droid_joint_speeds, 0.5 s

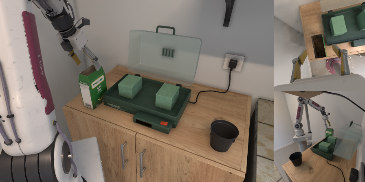R joints -80 14 109 -19 41 48, 167 503 225, 27 27 -93, 71 -70 0, 103. Camera 154 -317 612, 23 79 -56, 96 -30 -2

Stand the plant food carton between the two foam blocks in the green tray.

[0.02, 0.10, 0.05, -0.05, -0.15, 0.05, 0.28]
